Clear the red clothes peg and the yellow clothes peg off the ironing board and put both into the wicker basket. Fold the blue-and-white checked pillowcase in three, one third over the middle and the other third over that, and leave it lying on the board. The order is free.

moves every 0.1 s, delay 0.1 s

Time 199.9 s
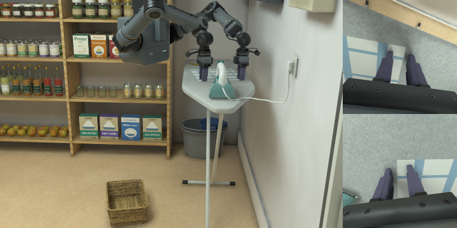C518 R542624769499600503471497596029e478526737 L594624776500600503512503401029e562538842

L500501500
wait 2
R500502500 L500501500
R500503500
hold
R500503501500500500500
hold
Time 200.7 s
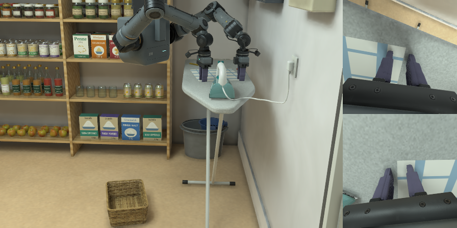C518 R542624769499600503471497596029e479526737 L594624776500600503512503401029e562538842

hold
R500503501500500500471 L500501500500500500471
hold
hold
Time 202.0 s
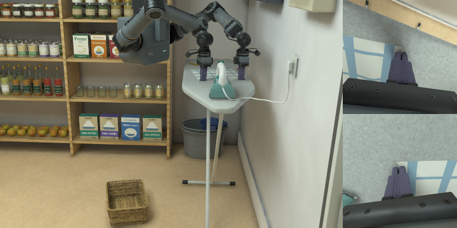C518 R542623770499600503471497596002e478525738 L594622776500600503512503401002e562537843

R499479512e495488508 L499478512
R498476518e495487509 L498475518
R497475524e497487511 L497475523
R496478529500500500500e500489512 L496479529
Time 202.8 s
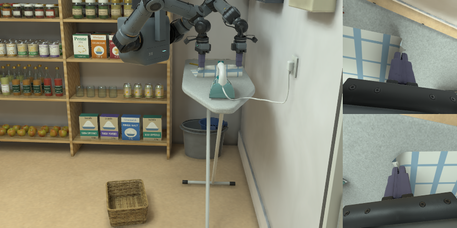C518 R540609784500600503471497596002e477518745 L592608790499600503512503401002e564525858

hold
hold
hold
R501501500
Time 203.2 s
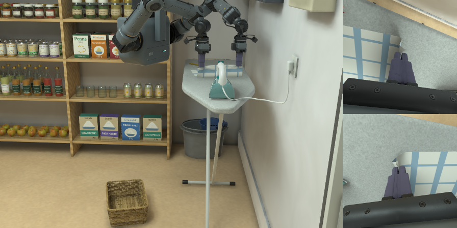C518 R540609784500600503471497596002e477518745 L592608790500600503512503401002e564525858

hold
hold
hold
hold
R499498515495500499500 L499500515496500499500
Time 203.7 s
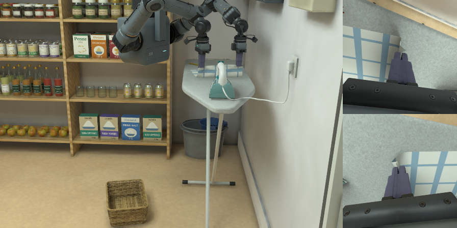C518 R541609784500600503471497596002e477518745 L592608790500600503512503401002e564525858

R497497529491500499500 L498501530491500499500
R497505536489500499500 L498506537489500499500
R497513533489500499500 L496513533489500499500
R497517528489500499500e522498539 L495517528489500499500
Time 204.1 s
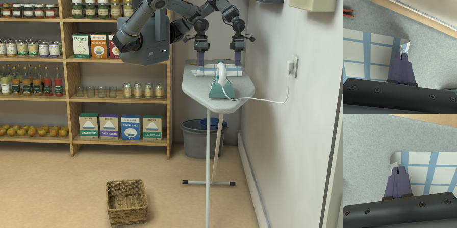C518 R540610796501599489471510595002e485515759 L592610802502600490512490401002e573526884

R497519526489500498500e521500540 L496519526489500499500
R498518522489500498500e519503539 L498519522489500499500
R499516517490499499500e516504537 L498517516489500499500
R499513511490500499500 L499514511489500499500
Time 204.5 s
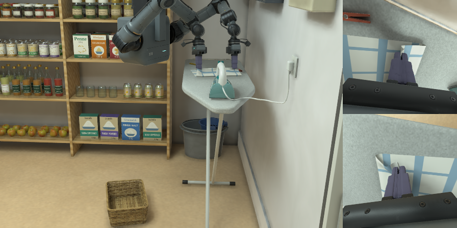C518 R538619807503596472471528592002e493516776 L590619813504596472511472405002e578534905

R499511507490500498500 L499510508489500499500e505525533
R500506504493500499500 L499505504e505521521
R500502501 L500502501498500500500e502508507
hold
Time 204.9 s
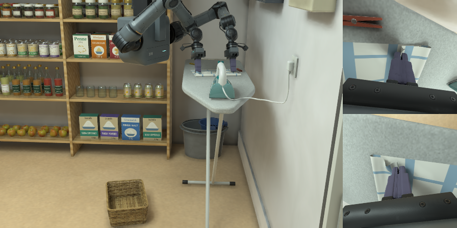C518 R538622809505592462472538588002e496517785 L590622815504593462511462408002e579542914

hold
hold
hold
hold
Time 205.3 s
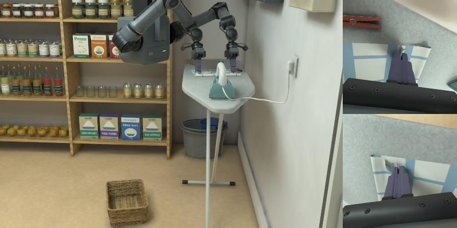C518 R538622809505592462472538588002e496517785 L590622815504593462511462408002e579541914

R500500500500500500527 L500500500500500500527
hold
hold
hold
hold
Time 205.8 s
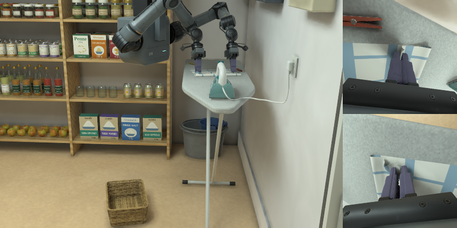C518 R538622809505592462472537588023e496517785 L590622815504593462511462408017e579541914

hold
R500499501 L500499501
R499496508503500500500 L499496508503500500500
R498492517507500501500 L498493516506500500500
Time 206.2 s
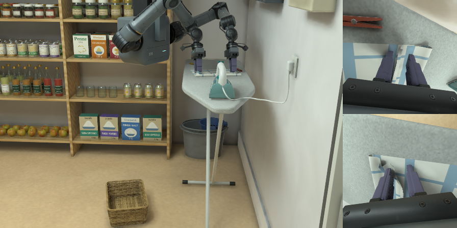C518 R538620811504594465472535589029e496517785 L590621818504594465511465407029e579541914

R497486522508500501500 L497487522508500501500
R497482525508500501500 L497482525508500501500
R497481527508500501500 L497480527508500501500
R496483528508500501500 L496482528508500501500
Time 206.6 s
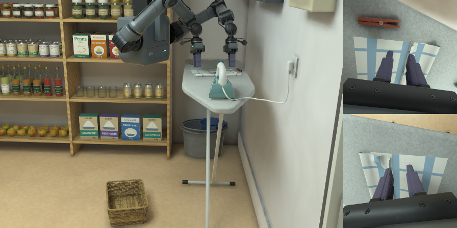C518 R536613823503597477471523593029e494515782 L588613829503597476512476404029e576537918

R495490531508500501500 L495490530508500501500
R494499532508500501500 L495499532509500501500
R495506528508500501500e507507501 L496506528509500501500e496496505
R497510521508500501500 L497510521508500501500e498496500
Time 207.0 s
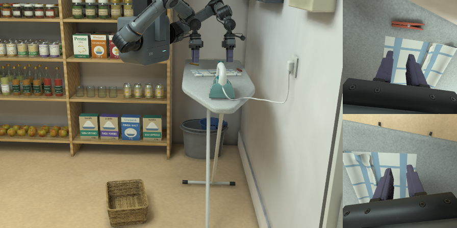C518 R534612834502599487471513595029e496517782 L587613840502599487512487402029e573535922

R498512513508500501500 L498512513508500501500
R499511506507500501500 L499511506507500501500
R500507502505500501500 L500506502505500501500
hold
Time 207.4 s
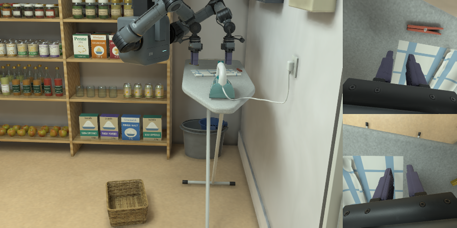C518 R534617838500600497471503596029e499521778 L586617844501600497512497401029e574534918

hold
R499500500
R500501499 L500501500
R501507500 L501508499
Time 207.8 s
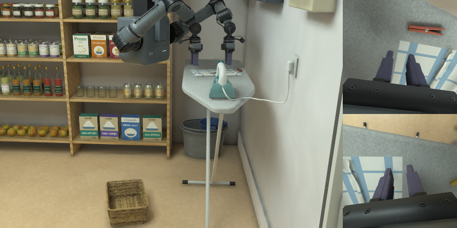C518 R534617838500600497471503596029e499521777 L586617844501600497512497401029e574534918

R502514500499500500500 L502514500
R502514500 L501514500
R501511500 L500511500499500500500
R500508500 L500508500
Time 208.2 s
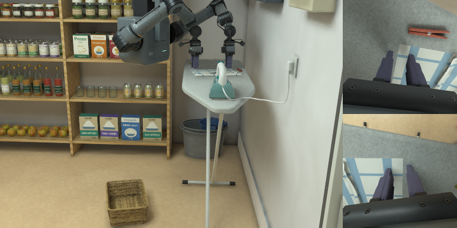C518 R535622838500600496471503596029e501524778 L586622844500600497512497401029e576536918

R500507500 L500507500
R500505500 L500505500
R500503500 L500503500
R500502500 L500502500
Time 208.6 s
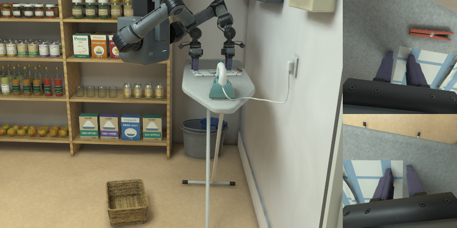C518 R535624838500600497471503596029e502525778 L586624844500600497512497401029e576537918

hold
hold
R500502500500500500471 L500502500500500500471
hold
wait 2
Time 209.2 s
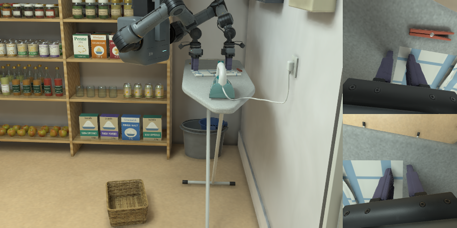C518 R535624838500600497471503596017e502525778 L586624844500600497512497401027e576537917

hold
hold
hold
hold
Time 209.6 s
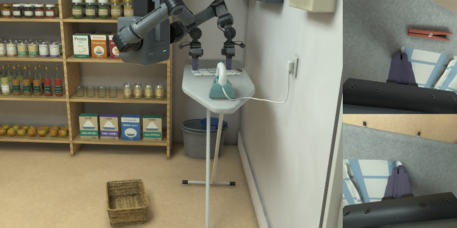C518 R535624838501600497471503596002e502525778 L587624844501600496512496401002e576537917

R499500501 L500500502
R499496500 L500496501
R500490498 L500490498
R501483494 L501483493
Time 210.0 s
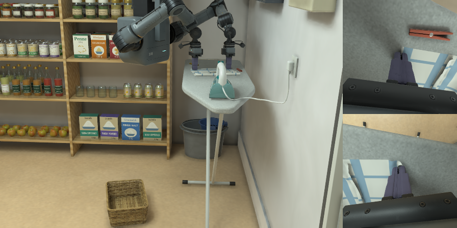C518 R535622837500600497471503596002e501525778 L587622844500600497512497401002e576537917

R501478488e487486492 L501479488e495486490
R501475483 L502475483e495483484
R503476476 L503475477e496483478
R504479470 L504479470
